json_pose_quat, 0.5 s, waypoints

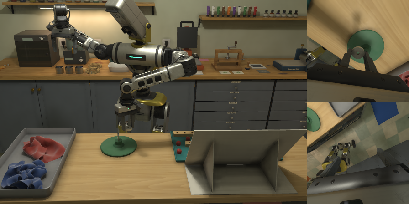R 251 -353 409, 0 0 -100, 0 -100 0, 110. L 454 70 116, -1 0 -100, 74 -67 -1, 37. Base. Camera 1553 485 761, -88 -23 -40, -26 97 1
{"right": {"position": [0.251, -0.353, 0.409], "rotation": [0.001, 1.000, 0.000, 0.000], "gripper": 0.110}, "left": {"position": [0.454, 0.070, 0.116], "rotation": [0.003, -0.915, -0.404, 0.002], "gripper": 0.037}, "base": [0.000, 0.000, 0.000]}

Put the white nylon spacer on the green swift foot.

{"right": {"position": [0.251, -0.352, 0.408], "rotation": [0.000, 1.000, 0.000, 0.000]}, "left": {"position": [0.473, 0.021, 0.118], "rotation": [0.000, -0.915, -0.404, -0.001], "gripper": 0.027}}
